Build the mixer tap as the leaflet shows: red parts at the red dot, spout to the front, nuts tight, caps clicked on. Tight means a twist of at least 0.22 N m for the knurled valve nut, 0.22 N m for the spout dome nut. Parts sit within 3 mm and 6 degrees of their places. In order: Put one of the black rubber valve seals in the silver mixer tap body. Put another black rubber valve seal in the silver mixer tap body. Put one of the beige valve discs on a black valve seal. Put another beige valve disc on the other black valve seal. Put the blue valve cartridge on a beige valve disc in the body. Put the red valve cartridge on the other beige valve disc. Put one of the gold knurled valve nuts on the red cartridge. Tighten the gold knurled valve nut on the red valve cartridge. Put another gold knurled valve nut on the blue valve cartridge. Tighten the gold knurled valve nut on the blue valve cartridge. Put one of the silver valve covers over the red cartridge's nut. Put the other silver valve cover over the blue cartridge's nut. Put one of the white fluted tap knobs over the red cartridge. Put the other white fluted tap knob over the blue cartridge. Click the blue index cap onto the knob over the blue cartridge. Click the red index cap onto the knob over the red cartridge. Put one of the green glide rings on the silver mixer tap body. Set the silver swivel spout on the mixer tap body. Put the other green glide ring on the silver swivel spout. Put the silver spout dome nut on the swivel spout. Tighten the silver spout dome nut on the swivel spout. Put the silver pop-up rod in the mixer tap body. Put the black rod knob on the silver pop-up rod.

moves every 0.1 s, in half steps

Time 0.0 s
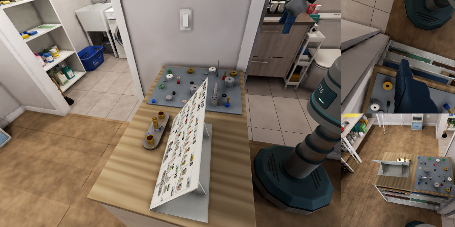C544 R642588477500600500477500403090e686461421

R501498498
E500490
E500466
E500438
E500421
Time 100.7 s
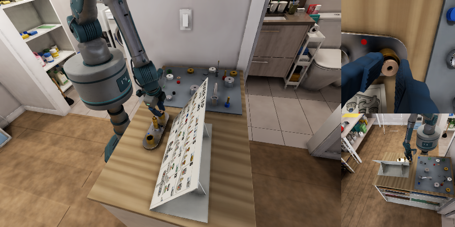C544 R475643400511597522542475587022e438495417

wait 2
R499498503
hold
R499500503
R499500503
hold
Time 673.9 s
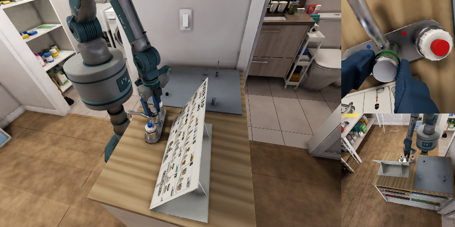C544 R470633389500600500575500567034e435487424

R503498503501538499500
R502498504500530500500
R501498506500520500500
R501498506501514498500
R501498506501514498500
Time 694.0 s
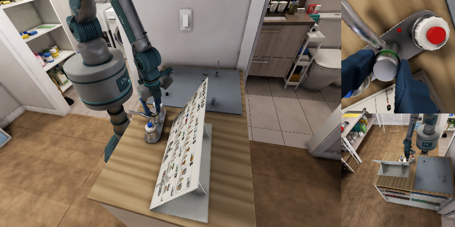C544 R471633388500600500587500549034e435488424

R505498499501538498500
R505498498501538498500
R503498497501538498500
R503498497499538497500
R503498497499538498500
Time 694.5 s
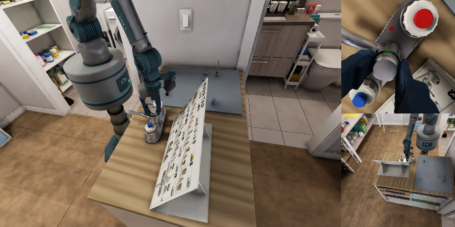C544 R472633387500600500598500519034e435488423

R503498496500538498500
R502498496500538498500
R502498496498538498500
R502498496498538500500
R502498498500538498500
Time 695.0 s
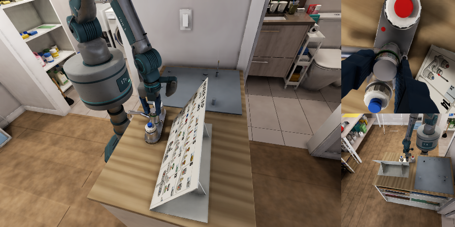C544 R472633385500600500598500481034e435489422

R502498498500538498500
R501498496500538498500
R501498496499538498500
R500498496497538499500
R501498497497528499500
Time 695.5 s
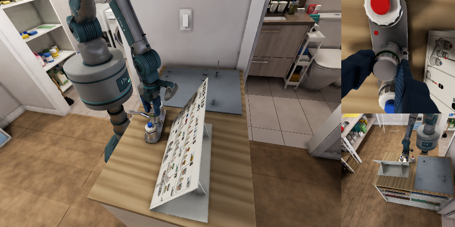C544 R471633384500600500588500452034e435489422

R502498499499518498500
R502498499499514498500
R500498500499514498500
R501498502499512498500
R500498500499514498500
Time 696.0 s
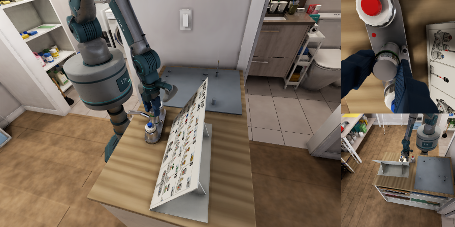C544 R471633384500600500580500439034e435489421

R499498498499524498500
R499498498499532498500
R499498498499526498500
R500498500499518499500
R500498500499514499500
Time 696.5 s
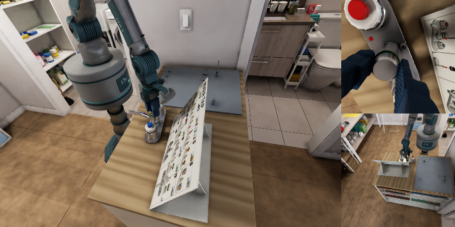C544 R470633383500600500566500425034e434489421

R500498500498512499500
R500498500498512499500
R500498500498514499500
R498498499498524499500
R498498499498532499500
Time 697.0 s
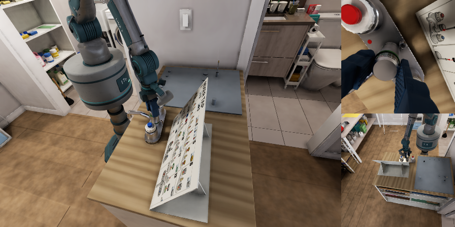C544 R469633383500600500554500416034e434489421

R497498498498536499500
R497498498498538499500
R496498500498540499500
R496498500498538499500
R496498501500538500500
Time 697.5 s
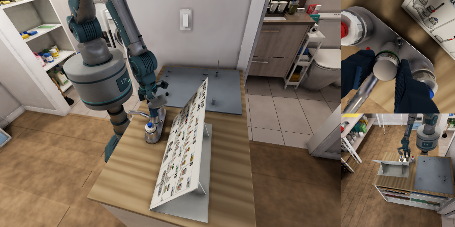C544 R468633382500600500523500403034e433489420

R496498501500538500500
R494498499498538500500
R494500499498538500500
R494498500498538500500
R494498502498538500500
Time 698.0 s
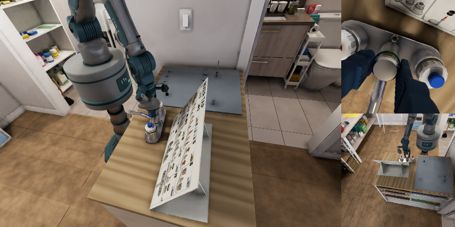C544 R466633382500600500485500401034e432489420

R494498503498538500500
R494498503498538500500
R495498503498538501500
R495498504498536501500
R496498502498524501500
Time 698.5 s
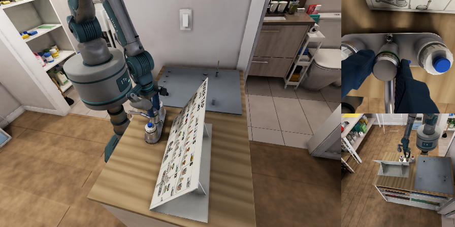C544 R465633382500600500456500410034e432488420

hold
R498498501
hold
R498498501498500501514
R499500498498500501513
R498500496498496501500
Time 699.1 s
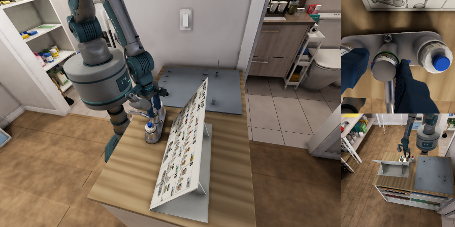C544 R465634382499600500452500412048e432488420

R498498496497484499500
R501494497499470498500
R504494498500464500500
R506494500500462500500
R507496502500462500500
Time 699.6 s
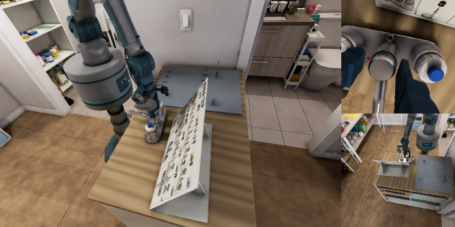C544 R466633381500600500479500402047e432488420

R507494502500462500500
R506496501498462500500
R506496501498462498500
R506498502500462498500
R506496502500462500500
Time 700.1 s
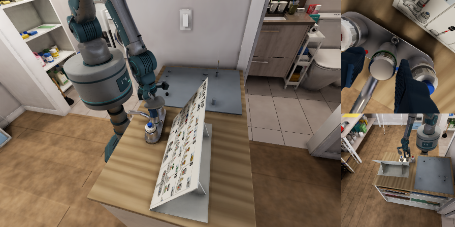C544 R468633381500600499514499401047e433489420

R506496503500462500500
R505496505500464500500
R505498505500464500500
R506498506500462500500
R506498507500462500500
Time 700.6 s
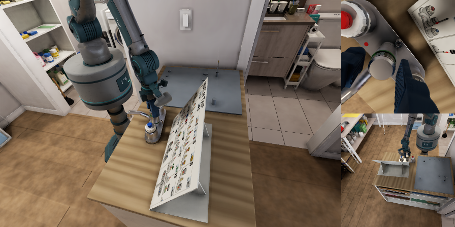C544 R470633381500600499547499412047e434489421

R505498507500462500500
R505498507500462500500
R506496506500462500500
R505496506500462500500
R505498507500464500500
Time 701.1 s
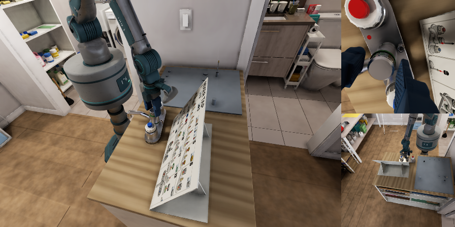C544 R472633383500600500574500433047e435489421

R503498509501464499500
R502498509500462497500
R502496509499462498500
R501496509500462500500
R501498511500462500500
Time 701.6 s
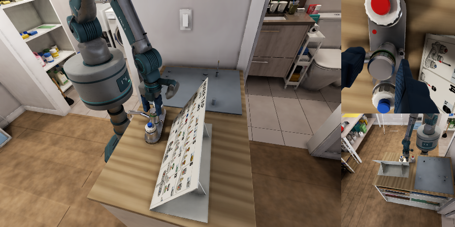C544 R473633384501600500593499462047e435489422

R502498510500462500500
R502498510500464500500
R500496508500464500500
R498498509500462500500
R497498510500462500500
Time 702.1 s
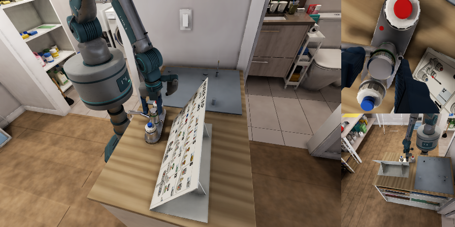C544 R473633386501600500600499496047e435489423

R499498510500462500500
R498498510500462500500
R497498510500462500500
R497496510500464500500
R496496509500464500500
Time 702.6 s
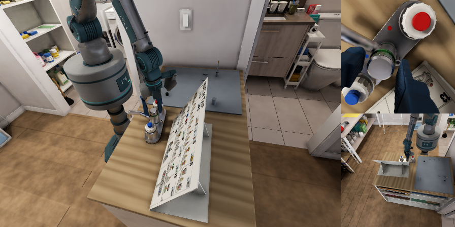C544 R473633388501600501595499530047e436488424

R495496509500462500500
R497498509500462500500
R496496509500462500500
R495496509500462500500
R495496508500462500500
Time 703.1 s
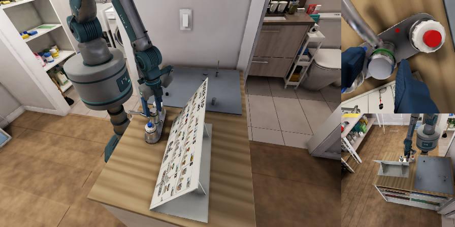C544 R472633390500600501581499559047e435487425

R494498508500464500500
R492498509500464500500
R492498509500462500500
R491498508500462500500
R492498506500462500500
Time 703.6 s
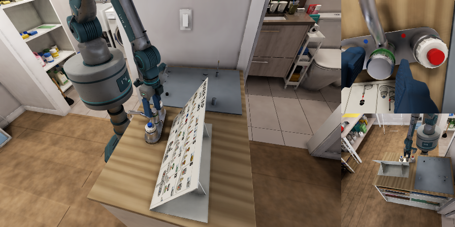C544 R470633392500600501553499585047e435487425

R492496506500462500500
R491496505500462500500
R491498504500464500500
R491498506500464500500
R491498505500462500500
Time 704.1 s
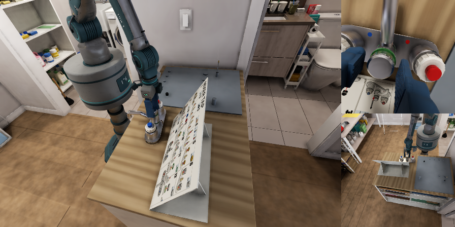C544 R469633392500600501525499597047e434486425

R491498504500462500500
R490498502500462500500
R490496501500462500500
R492496502498462500500
R492496502498464500500
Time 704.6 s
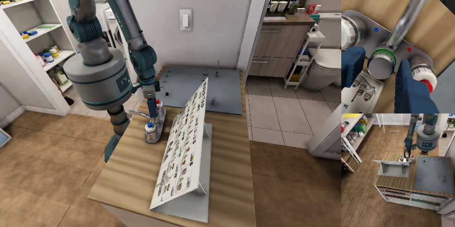C544 R467633392499600501489499599047e433485425

R492498501500464500500
R490498500500462500500
R492498500500462500500
R492496499500462500500
R492496499500462500500
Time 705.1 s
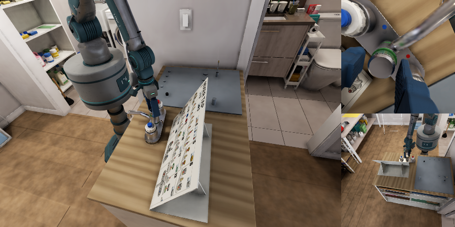C544 R465633392499600501453499588047e432485425

R491498500500464500500
R491498499500464500500
R492498497500462500500
R492496497500462500500
R494498497500462500500
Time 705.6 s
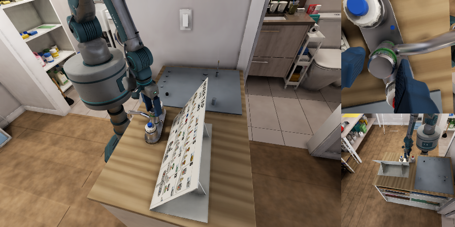C544 R463633391499600501426499567047e431485424

R494498497499462499500
R496498495499462498500
R494496495500464500500
R494498494500464500500
R495498496500462500500
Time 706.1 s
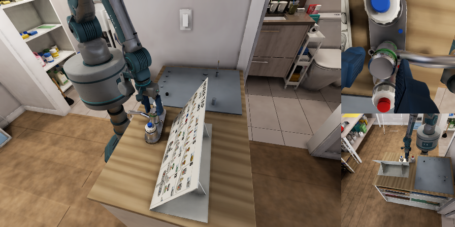C544 R462633389499600501407499538047e431485423

R496498495500462500500
R496498495498462501500
R496500495498462501500
R499500494500462500500
R499500494500464500500
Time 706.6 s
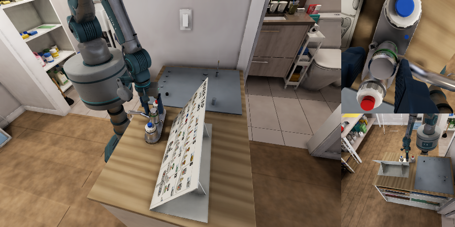C544 R462633387499600500400499503047e431486422

R502500494500466500500
R502498498500478500500
R502498500
hold
R500498504
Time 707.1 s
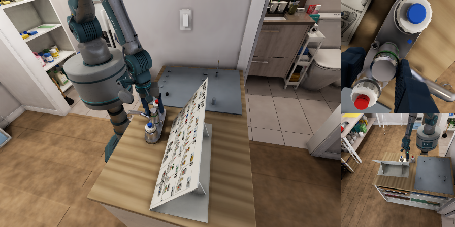C544 R462634386499600500400499490047e431487421

hold
hold
R500498502498500498478
hold
R500496502500500500500
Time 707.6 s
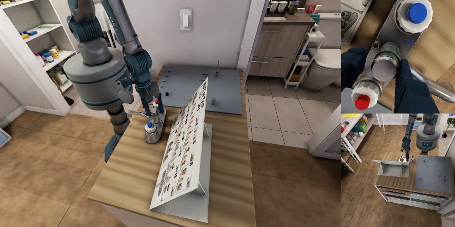C544 R463634386500600500400500490038e431486422

hold
hold
hold
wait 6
R498496504500516500500
R497496508500530500500
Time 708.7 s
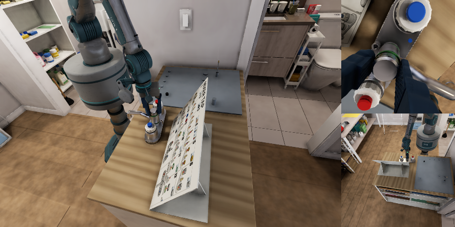C544 R463634386499600500400499498034e431487422

R498496508500538500500
R498496510500538500500
R499496510500538500500
R499496510500538500500
R500496510500538500500
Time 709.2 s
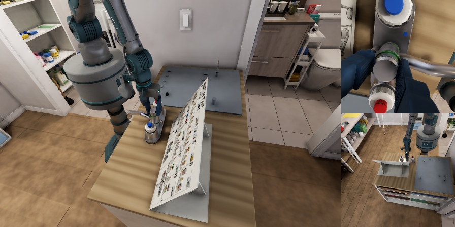C544 R463634388499600500405499532035e431486422

R500496508500538500500
R499496509500538500500
R500496509500538500500
R500496509500538500500
R501496509500538500500
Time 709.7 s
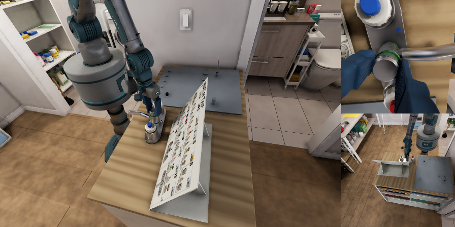C544 R464634389499600500422499562035e432486423

R502496509500538500500
R502496509500540500500
R503496509500540500500
R502496510500538500500
R501496508500538500500
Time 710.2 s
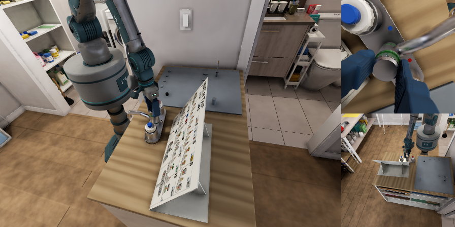C544 R465634390499600500448499585035e433486424

R502496508500538500500
R502496508500538500500
R503496508500538500500
R503496508500538500500
R504498508500538500500
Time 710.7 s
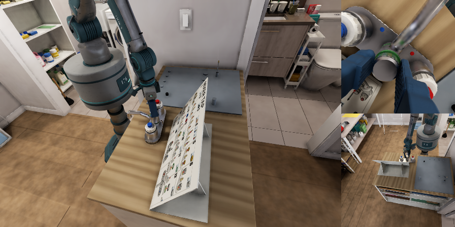C544 R466634391499600500480500598035e433486424

R504496507500538500500
R503496507500538500500
R503496506500538498500
R504496506500538498500
R504496506500538500500
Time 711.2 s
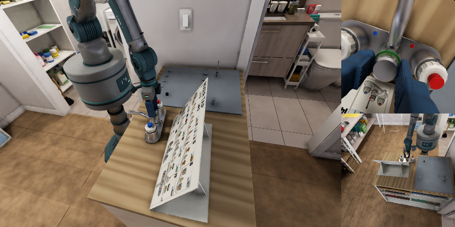C544 R468634391500600500515500599035e434486424

R505496506502538500500
R505496505502538500500
R505496505500540500500
R506496504500538500500
R505496502500538500500
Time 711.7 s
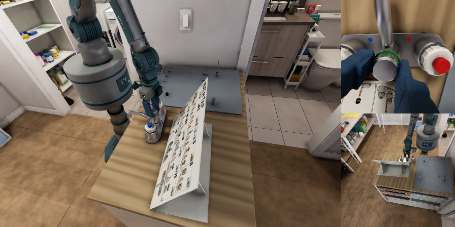C544 R469634390500600500545500589034e435487424

R505496502502538499500
R505496501502538499500
R504496502502538499500
R504496502500538500500
R504496502500540500500
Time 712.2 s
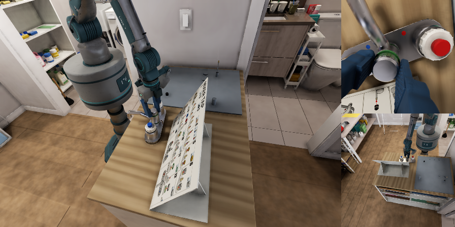C544 R470634389500600500572500569034e435488424

R504496501501540499500
R504496501501538498500
R504498501500538500500
R504498500500538500500
R504496500501538498500
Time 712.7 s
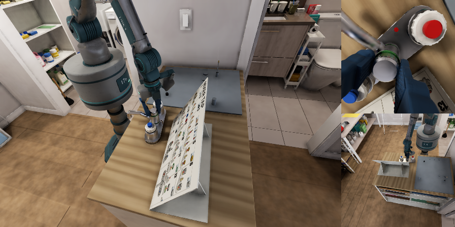C544 R471634388500600500593500537034e435488423

R503496499501540498500
R503496499501540498500
R502496499501538498500
R502496498500538498500
R502496498498538498500
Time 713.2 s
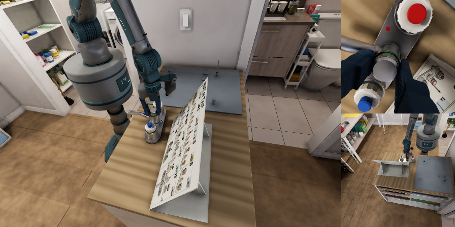C544 R472634386500600501600500503034e435489423

R502496498498538500500
R502496498500538500500
R500496498500540498500
R500496498500540498500
R500496498500538498500
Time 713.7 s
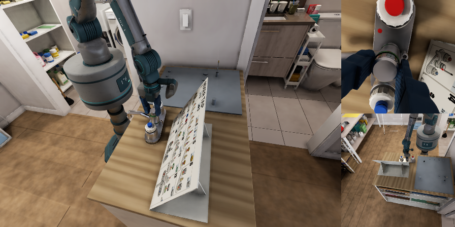C544 R471634385500600500596500471034e435489422

R499496498499538498500
R499496498499538498500
R499496498499540498500
R498496496499540498500
R498496497499538498500
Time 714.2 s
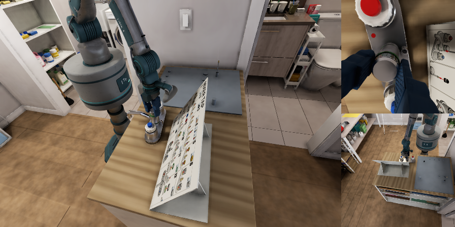C544 R471634384500600500580500440034e435489421

R498496497499538498500
R496496498499538498500
R496496499499540499500
R496496499499540499500
R496496499498538499500
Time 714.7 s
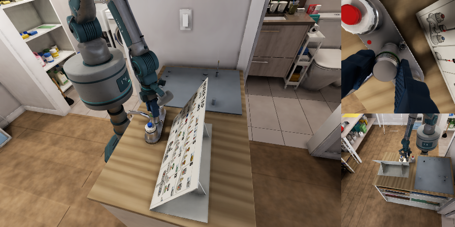C544 R470634383500600500552500414034e434489421

R496496499498538499500
R496496500498538499500
R496496500498538499500
R494496500498538499500
R494496500498538499500
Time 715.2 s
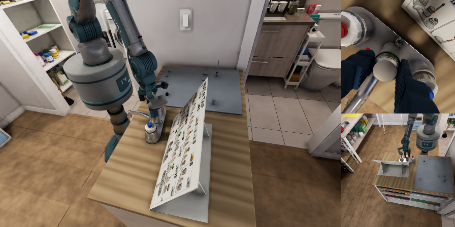C544 R468634382500600500520500402034e433489420

R494496501498538500500
R494496501498538500500
R494496501498538500500
R494496502498538500500
R494496502500538500500
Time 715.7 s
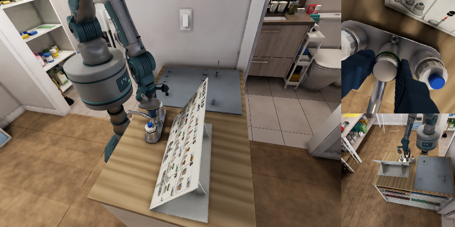C544 R467634382500600500485500401034e433489420

R492496503500538500500
R492496503498538500500
R493496504498538501500
R493496504498536501500
R495496504498522501500
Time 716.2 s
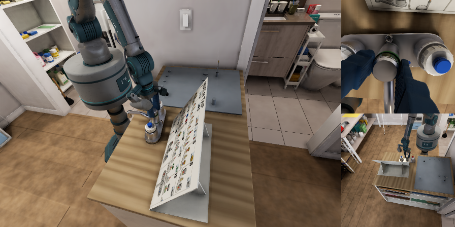C544 R465634382500600500454500411034e432488420

hold
hold
R497496499500500500514
R498496496500498500513
R499496494498484501500
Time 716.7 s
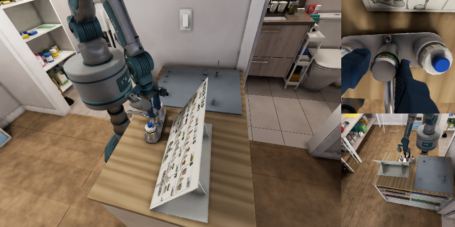C544 R465634382500600500454500411047e432488420

R500496496499470503500
R504496498501464502500
R506496500500462500500
R504494501500462500500
R505494503500462500500
